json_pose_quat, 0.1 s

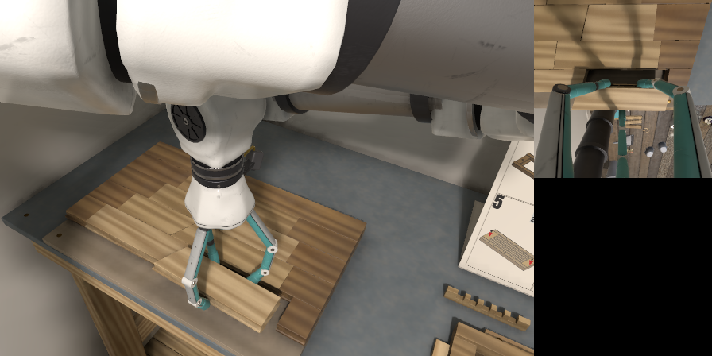R 271 -273 57, 0 0 -100, -80 -60 0, 64, tips 0 -34 199, 30 20 200, -41 22 200. Base. Camera -84 -363 563, 76 7 -65, 12 -99 3
{"arm": {"position": [0.271, -0.273, 0.057], "rotation": [0.000, -0.894, 0.449, 0.001], "gripper": 0.064, "thumb": [0.000, -0.034, 0.199], "index": [0.030, 0.020, 0.200], "middle": [-0.041, 0.022, 0.200]}, "base": [0.000, 0.000, 0.000]}

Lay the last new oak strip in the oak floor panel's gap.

{"arm": {"position": [0.270, -0.274, 0.052], "rotation": [0.001, -0.896, 0.445, 0.001], "gripper": 0.050, "thumb": [0.000, -0.028, 0.198], "index": [0.016, 0.020, 0.197], "middle": [-0.020, 0.011, 0.197]}}
